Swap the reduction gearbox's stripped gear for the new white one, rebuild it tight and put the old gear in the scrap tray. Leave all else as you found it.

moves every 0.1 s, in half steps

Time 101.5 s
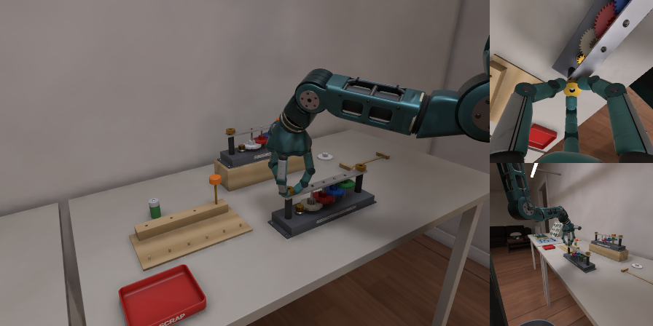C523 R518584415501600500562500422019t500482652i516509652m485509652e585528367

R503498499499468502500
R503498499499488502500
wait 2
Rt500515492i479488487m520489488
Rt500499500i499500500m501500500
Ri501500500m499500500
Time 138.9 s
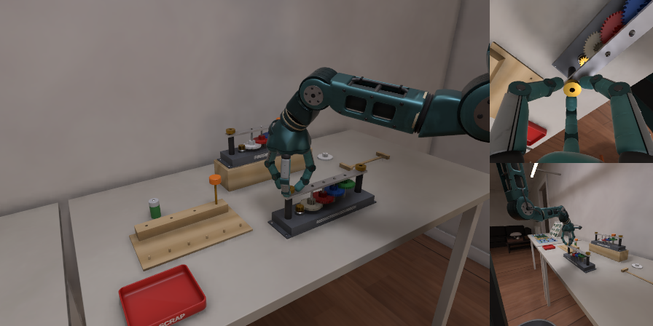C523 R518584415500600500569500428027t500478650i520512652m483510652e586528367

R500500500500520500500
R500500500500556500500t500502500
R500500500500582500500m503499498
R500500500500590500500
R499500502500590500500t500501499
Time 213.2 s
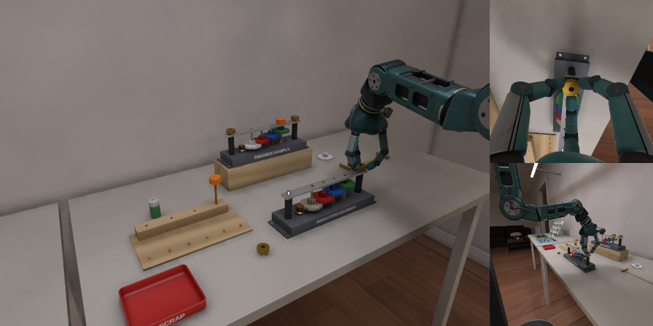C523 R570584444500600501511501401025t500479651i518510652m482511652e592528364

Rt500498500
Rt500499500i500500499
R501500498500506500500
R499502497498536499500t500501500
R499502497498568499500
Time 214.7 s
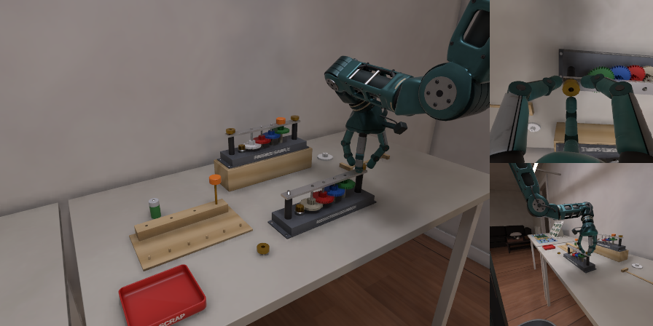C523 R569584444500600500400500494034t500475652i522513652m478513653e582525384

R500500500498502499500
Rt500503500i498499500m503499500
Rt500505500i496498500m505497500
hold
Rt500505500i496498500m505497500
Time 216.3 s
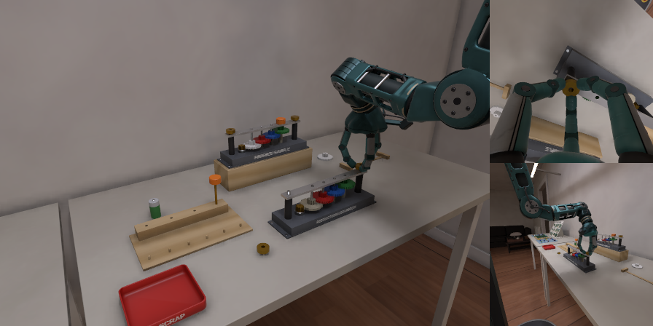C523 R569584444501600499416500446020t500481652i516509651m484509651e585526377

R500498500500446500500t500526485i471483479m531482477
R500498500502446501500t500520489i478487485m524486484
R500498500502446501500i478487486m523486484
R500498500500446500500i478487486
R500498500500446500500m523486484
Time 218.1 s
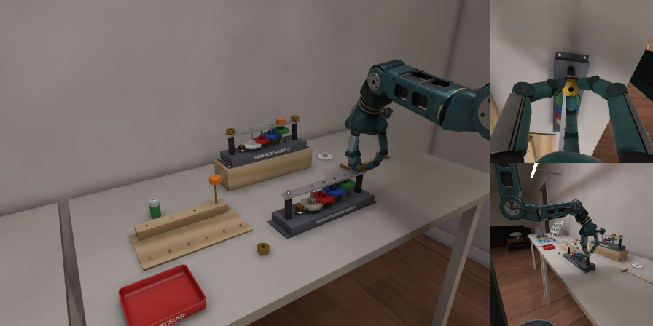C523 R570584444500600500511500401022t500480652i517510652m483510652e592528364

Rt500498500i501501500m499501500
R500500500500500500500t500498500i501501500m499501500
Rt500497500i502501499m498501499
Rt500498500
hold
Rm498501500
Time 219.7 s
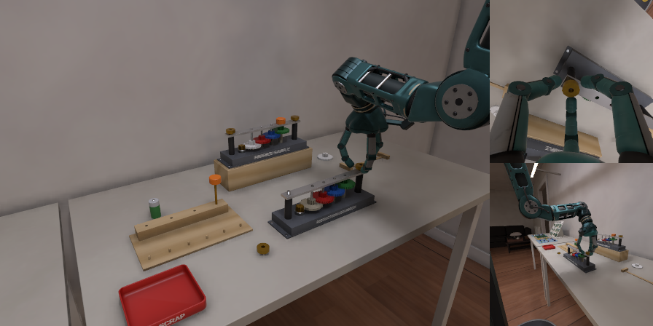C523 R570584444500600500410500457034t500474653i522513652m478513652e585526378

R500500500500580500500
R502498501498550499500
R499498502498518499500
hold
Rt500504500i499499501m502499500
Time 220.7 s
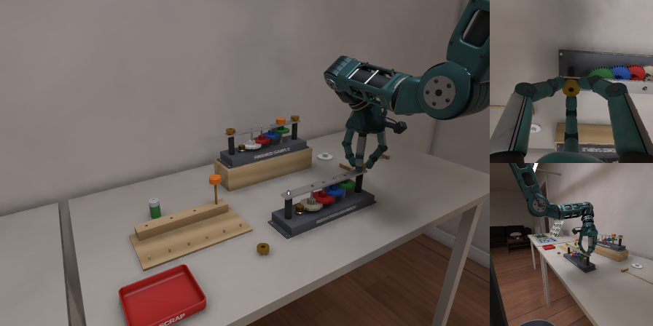C523 R570584444500600500400500494024t500480653i517510653m482511653e582525384

R500500500500496500500t500516491i481489488m519489488
R501500498500478500500t500517491i481489488m520488488
R501498498500458500500t500517491i480489488m520488488
R501498498500448500500t500519490i478487486m523487486
R500498500500446500500t500521489i477486485m524486484
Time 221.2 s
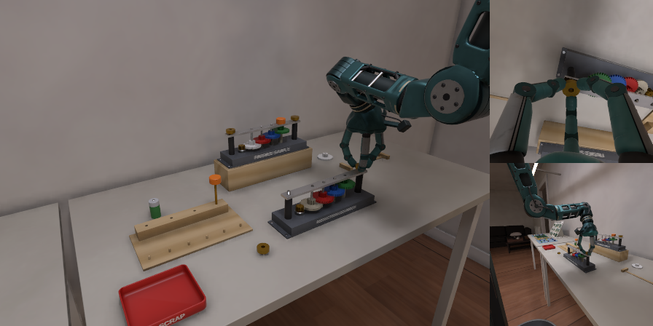C523 R569584444500600499405500469021t500481652i516509651m483510651e583526380

R500498500502446501500t500523487i474485482m527484481
R500498500502446501500m526485482
R500498500500446500500t500520489i477487485m523486485
R500498500500446500500
R500498500502446501500
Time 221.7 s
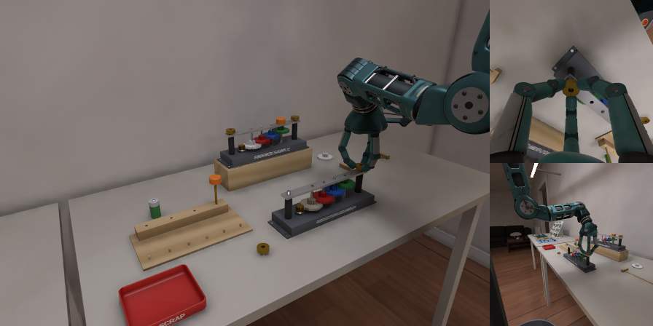C523 R570584444501600500432500426020t500481652i516509651m484509651e588527373

R500498500502446501500
R500498500500448500500
R500498500499448502500
R500498500499446502500
R500498500500446500500
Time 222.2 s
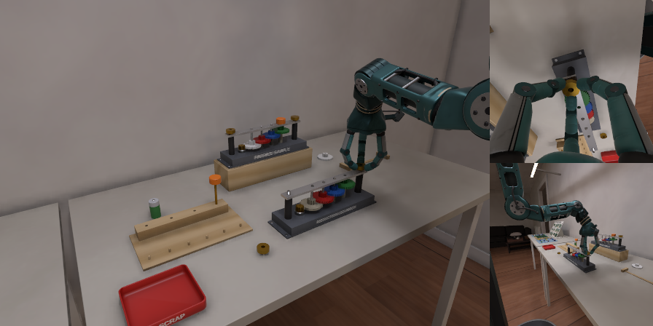C523 R570584444500600500471500404020t500481652i516509651m484509651e591528366

R500498500502446501500
R500498500502450501500
R499498502500470500500
R499498502500488500500
hold
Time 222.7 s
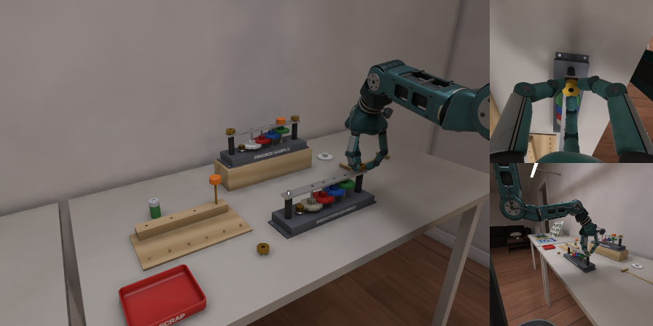C523 R570584444500600500511500401020t500481652i516509651m484509651e592528364

Rt500523487i475484482m526484482
Rt500519490i479487486m521487486
Rt500507497i492495496m508495496
Rt500499500i501500500m499500500
Rt500499500
Rt500498500i501501500m499501500
Rt500498500i501501500m499501500
Rt500497500i502501500m498501500
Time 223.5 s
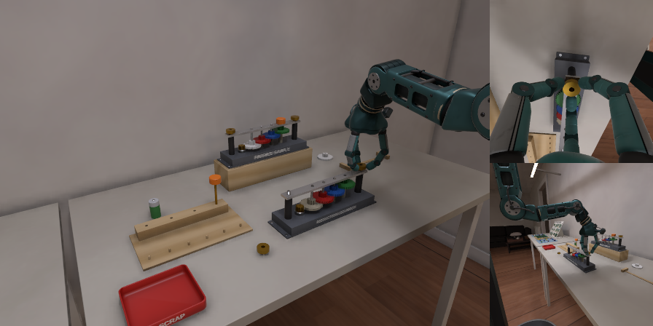C523 R570584444500600501511501401027t500479652i519511652m481511652e592528364

Ri502501499
hold
Rt500499500i501501500
R499500497500506500500t500498500i501501501m499501500
R499502497498536499500
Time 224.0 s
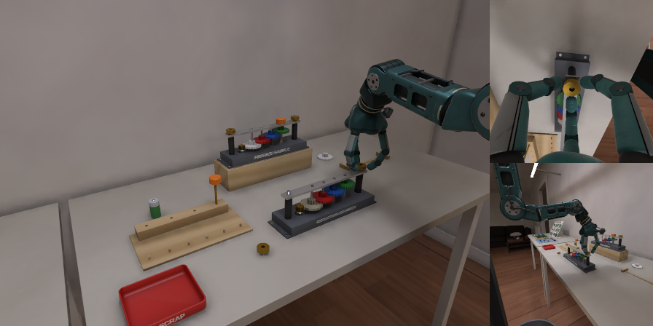C523 R569584444500600501509501400031t500476652i521512652m480512652e592528364

R501502498498568499500i501501501m498501501
R500500500500584500500
R499500502500586500500
R499500502500588500500
R499500502501588498500
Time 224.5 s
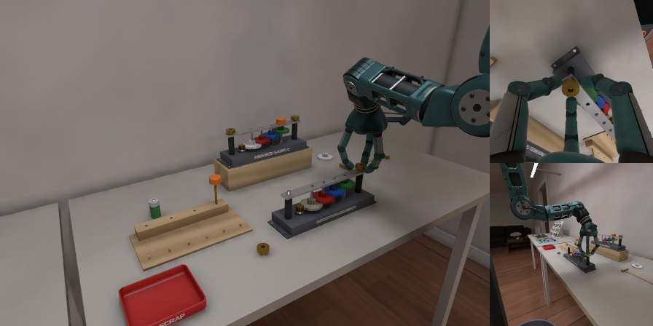C523 R570584444500600500434500425034t500475652i522513652m478513653e589527371

R499498502501586498500
R497498501500586500500
R499500502500586500500
R499500502498580499500
R500500500498550499500
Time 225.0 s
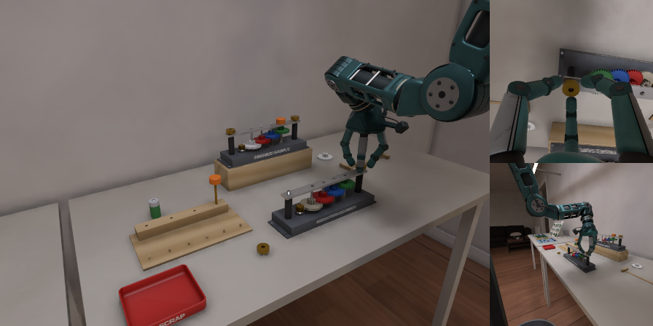C523 R569584444500600500400501491034t500475652i522513652m478513653e582525383

R500500500500518500500
hold
R500498500t500502500i498499500m503498500
Rt500504500i496497500m505497500
Rt500504500
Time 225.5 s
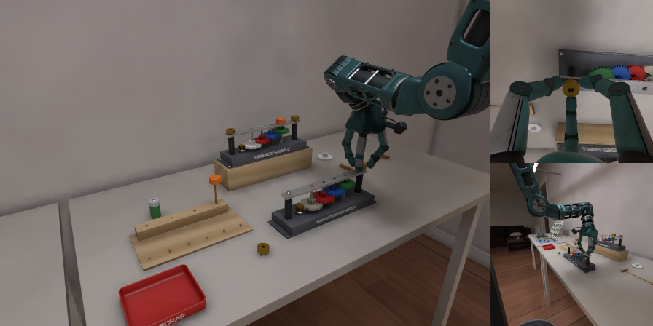C523 R569584444500600500400500495028t500477652i519511653m481511653e582525384

Rt500504500i495497500m505497500
Rt500502500i499499500m501499499
Rt500508496i488493494m513493493
Rt500517491i478487486m523487485
Rt500521488i474485481m528484481
R501498498500496500500i474485482
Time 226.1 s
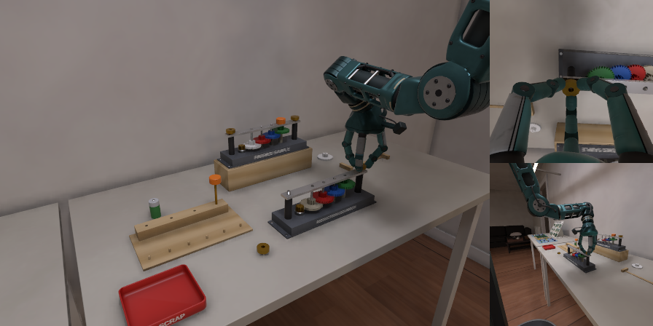C523 R569584444500600500400500494020t500481651i516509651m484509652e582525384

R501498498500478500500t500522488i473484481m528484480
R501498498500458500500i472484480m529483479
R501498498500448500500
R502498501500446500500t500523487
R502498501500446500500t500526485i469482476m532481475
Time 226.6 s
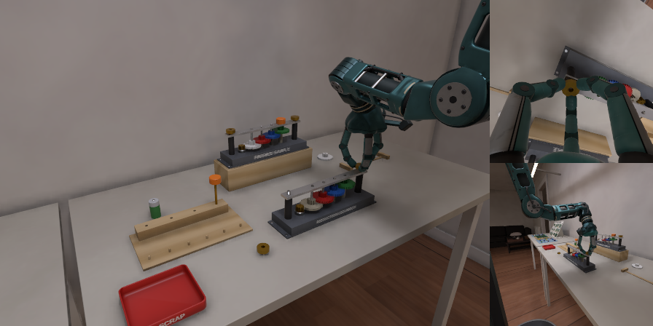C523 R569584444500600500411500455020t500481651i515509651m485509651e584526379

R502498501500446500500t500529482i466480472m535479471
R502498501500446500500t500532479i463479467m538478466
R502498501502446501500m537478467
R502498501502446501500t500531480i464479468
R502498501500446500500m537478468
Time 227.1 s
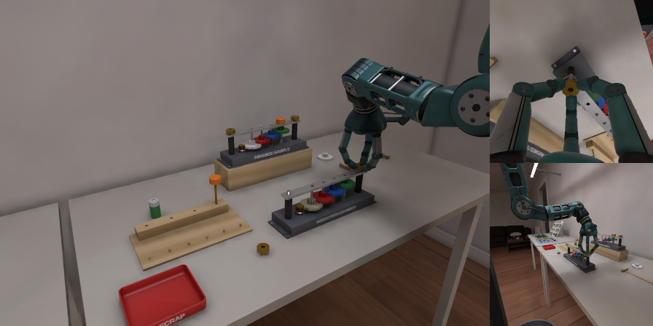C523 R569584444501600500444500417019t500481651i515509651m485509651e589527371

R502498501500446500500
R501498503499446502500
R501498503501446503500
R501498503502446501500
R499498502500446500500
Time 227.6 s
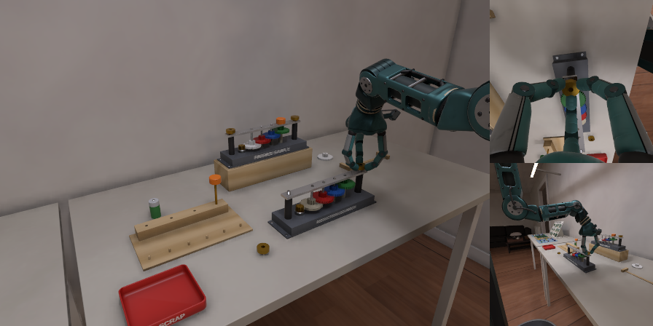C523 R570584444501600500492500400019t500481651i515509651m485509651e592528365

R499498502500450500500i465479469m536478469
R499498502501470503500t500529482i467480472m534480472
Ri466480471m534479471
R499498502500498500500t500531480i465479469m536478469
Ri465479469m536478469
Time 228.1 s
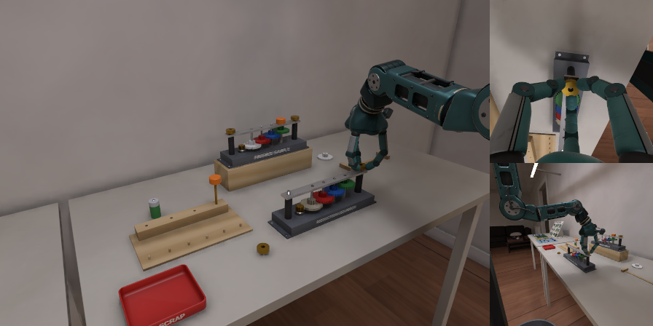C523 R570584444501600500511500401019t500481651i515509651m485509651e592528364

Ri465479469m536478469
Rt500524486i472483479m529483479
Rt500509496i489493494m511493494
Rt500499500i501500500m500500501
Rt500499500m499500500
Rt500498500i501501500m499500500
R499500502t500498500m499501499
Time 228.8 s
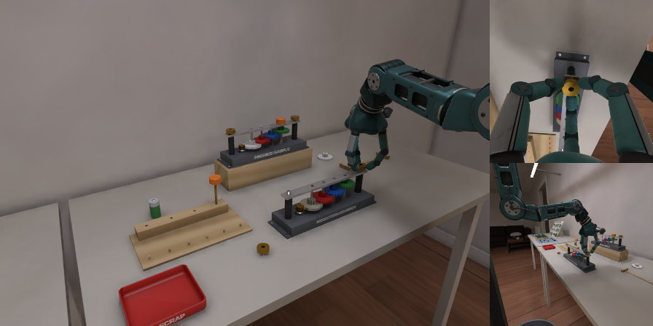C523 R569584444500600500511500401025t500478651i518510652m482510652e592528364

Rt500498500i501501499m499501499
Rt500499500
Rt500501500
hold
R500500500500506500500
R501500498500536500500
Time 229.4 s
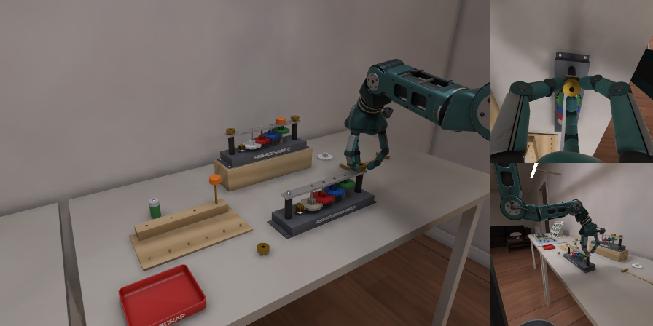C523 R569584444500600500509500400027t500478651i519511651m481511651e592528364

R501500498500568500500
R500500500500584500500
R499502502500588500500
R497500501500588500500t500500499
R497500501500586500500i501501500m498501500
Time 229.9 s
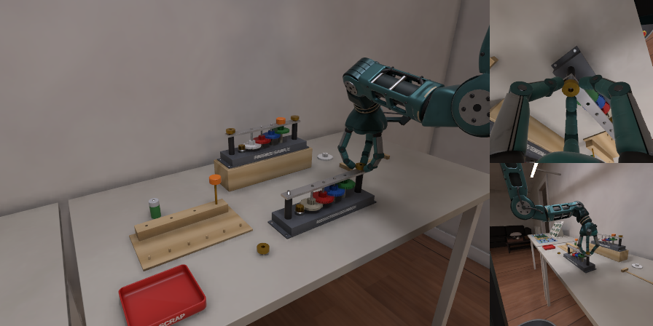C523 R569584444500600500434500425027t500478651i519511651m481511651e589527371

R500500500500586500500t500498501i502501501m497501501
R500500500498586499500t500498501
R499498502498586499500
R499498502500580500500t500499500i501501500
R500500500500550500500t500499500i501501500m499501500
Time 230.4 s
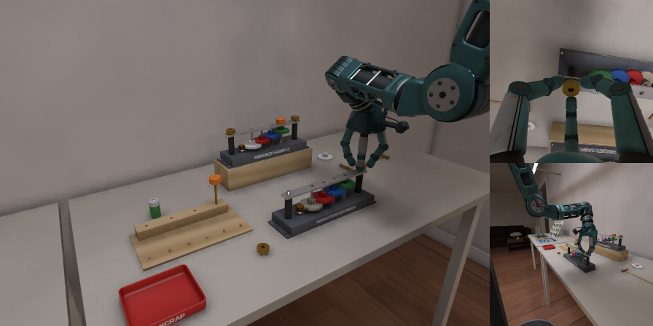C523 R569584444500600501400500491032t500476652i521512652m479512652e582525383

hold
R500500500498502499500t500499501i501501501
R500498500t500502500i499499500m502499500
Rt500504500i497498500m504498500
Rt500505500i496498500
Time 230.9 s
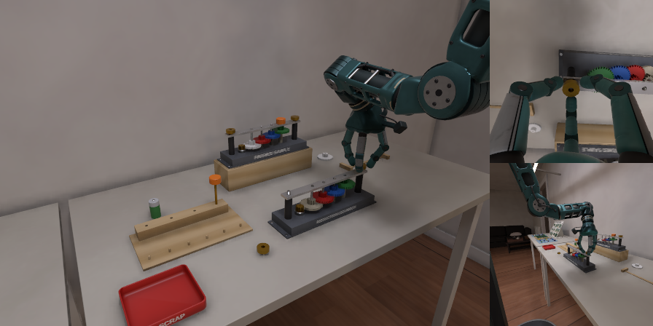C523 R570583444501600500400501495029t500478652i520512652m480511652e582525384

Rt500504500i496498500m504498500
Rt500504500i496498500m504498500
Rt500506497i492495496m509495496
Rt500518491i479488487m523487486
Rt500525486i471483479m531482477
R500500500500496500500t500522487i474485482m528484480
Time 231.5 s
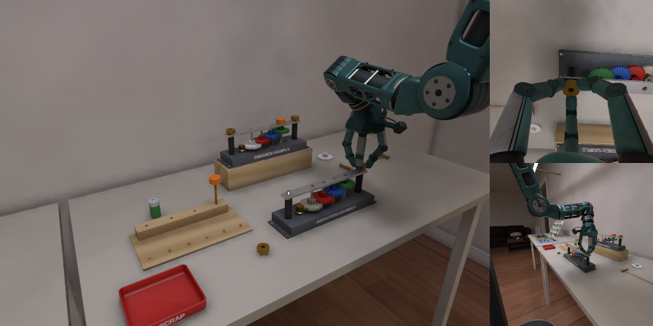C523 R569584444501600500400501494021t500481652i516509651m483510652e582525384

R500498500500478500500t500521488i476486483m526485482
R501498498500458500500t500520489i476486484m525485483
R500498500500448500500t500521489
R500498500500446500500t500522488i475486483m526484482
R500498500502446501500
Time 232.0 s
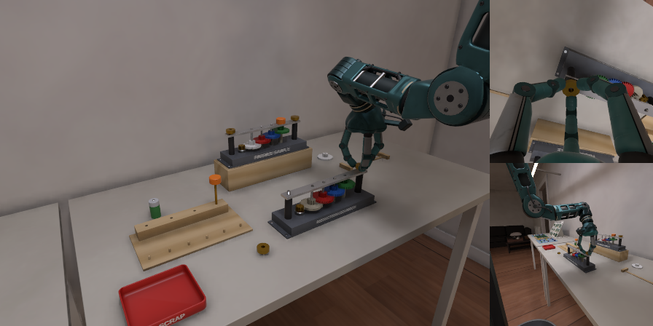C523 R569584444501600499407501464020t500481651i516509651m484509651e584526379

R500498500502446501500
R500498500500446500500
R500500500499446502500
R500500500501446503500
R500498500502448501500
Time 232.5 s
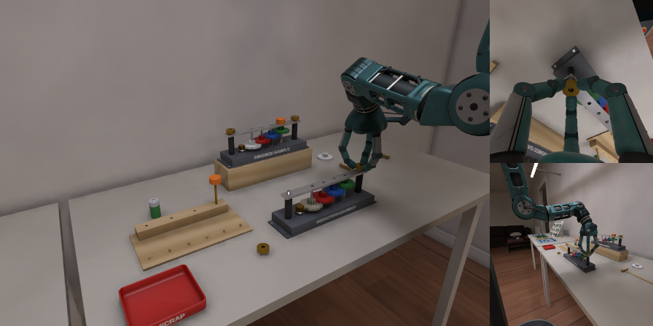C523 R570584444500600500440500420020t500481651i516509651m484509651e589527371

R500498500500448500500
R500500500500446500500
R500500500500446500500
R500498500500446500500
R500500500500446500500
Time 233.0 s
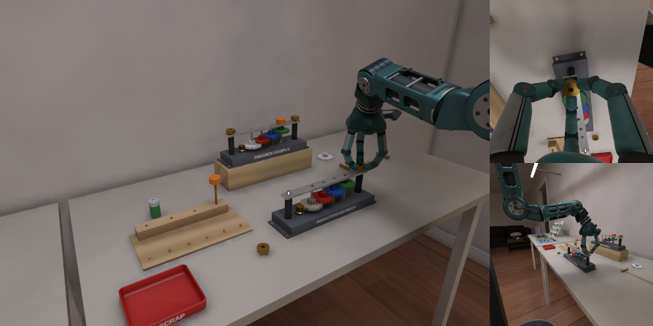C523 R570584444501600500487500401020t500481651i515509651m484509651e592528365

R500500500502450501500
R500498500502470501500
hold
R499500502499498502500
Ri476485484m526484482
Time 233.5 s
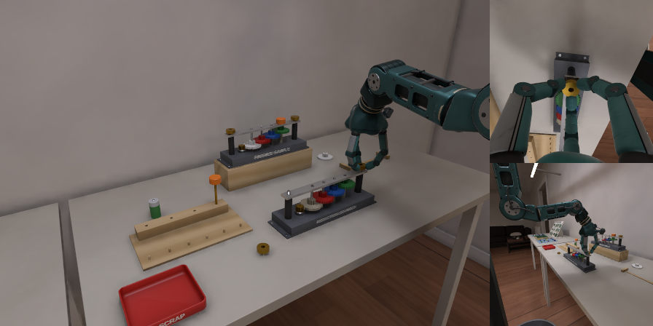C523 R570584444500600501510501401020t500482651i516509651m484509651e592528364

R500498500500500500500t500523487i474484482m527483480
Rt500526484i471482478m531481476
Rt500518491i480487487m522486486
Rt500506497i493495496m508495496
Rt500499500i501500500m499500500
Rt500499500
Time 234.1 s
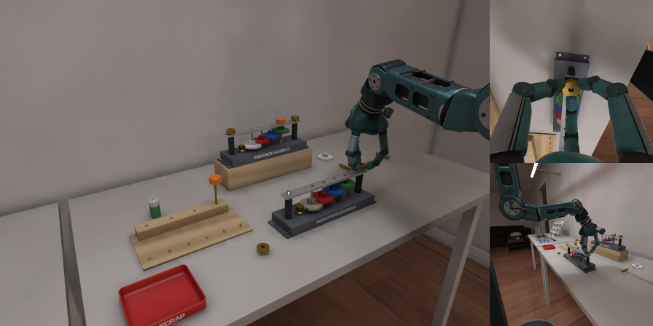C523 R570583444500600501510501401024t500480652i517510651m482510652e592528363

Rt500499500i501501500m499501500
Rt500498500i501501500m499501500
Rt500497500i502501500m498501500
Rt500498500
hold
Rt500499500i502501500m498501500
R498502499498506499500t500498500
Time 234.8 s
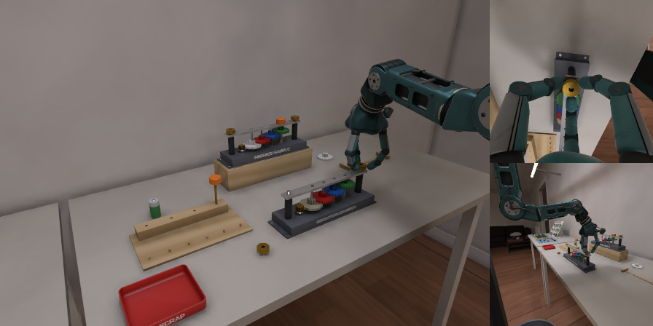C523 R570583444500600501510501401030t500476652i520511652m480512652e592528364

R498502499498536499500i502501500
R500500500500568500500i502501501
R500500500500582500500
R500500500500586500500
R499500502501588498500m499500500
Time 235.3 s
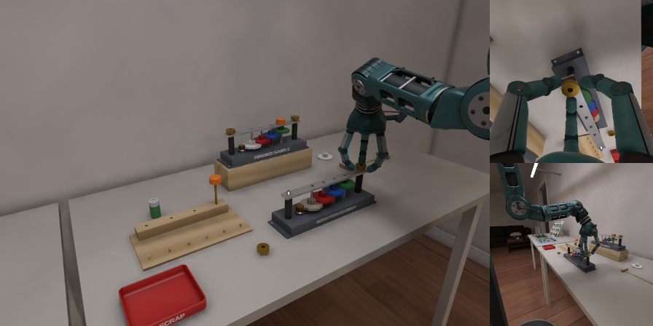C523 R570584444500600500454500411034t500475652i522513652m478512652e590528368

R499500502501588498500
R499500502500586500500
R497498501500586500500
R497498501500586500500
R500500500498580499500
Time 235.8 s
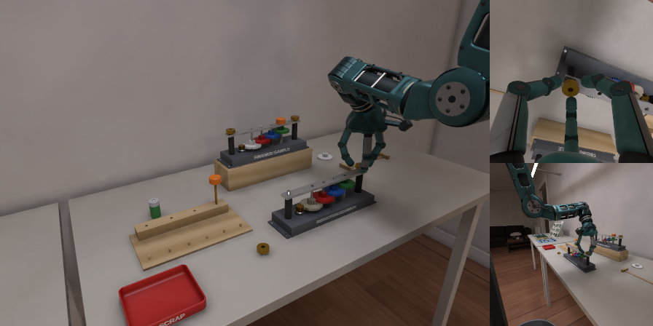C523 R569584444500600501404500472035t500475652i522513652m478513652e583526380

R502500501498550499500
hold
hold
Rt500501500i498499500m502499500
Rt500504500i496497500m504498500
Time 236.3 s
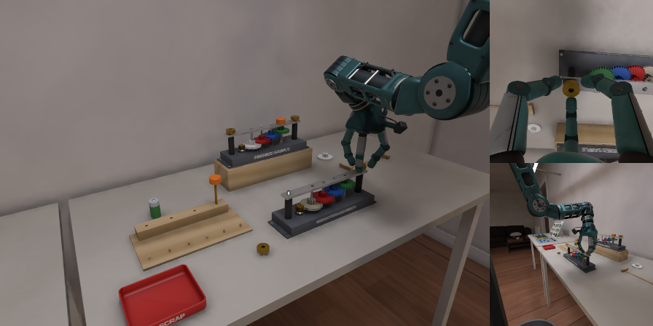C523 R570584444501600500400501494034t500475652i522513653m478513652e582525384

hold
Rt500504501i496497500m504498500
Rt500504501i496498500m504498500
Rt500499500i499499500m501499500
Rt500513493i482490490m517490490
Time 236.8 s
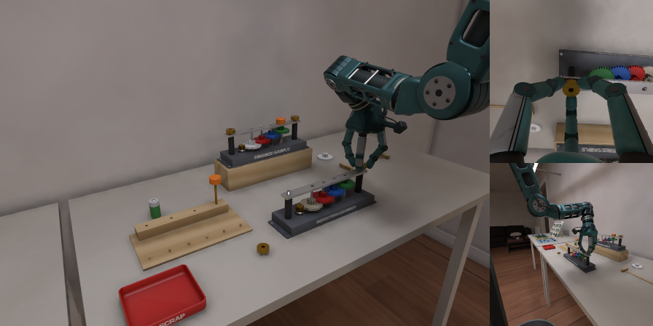C523 R570584444501600500400501494025t500479653i517510653m482511653e582525384

Rt500524485i469482477m531482478
R500500500500498500500t500526485i468481475m533481475
R500498500500478500500t500520489i474485482m526485482
R500498500500458500500t500521488i473484480m527484481
R500498500500448500500
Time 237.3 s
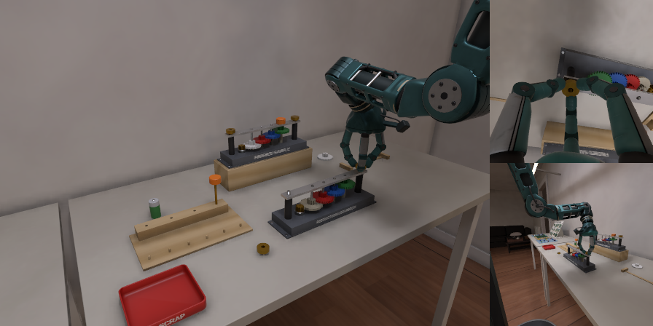C523 R569584444501600500404501474020t500481651i515509651m484509651e583525382

R500498500500446500500t500522488
R502498501502446501500
R502498501502446501500
R500498500500446500500t500523487i473484480m527484480
R500498500500446500500t500526485i469482476m531482476
